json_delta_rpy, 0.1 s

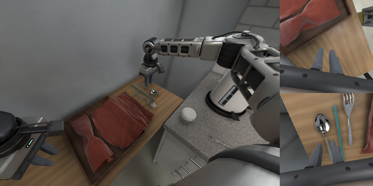R 528 -252 59, 0 0 -100, -40 92 0, 22. L 281 172 113, 0 0 -100, -93 36 0, 16. Base. Head -22 45. Camera 115 -30 442, 66 -27 -71, -37 -93 0

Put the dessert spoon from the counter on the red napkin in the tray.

{"right": {"grip": 0.17}}
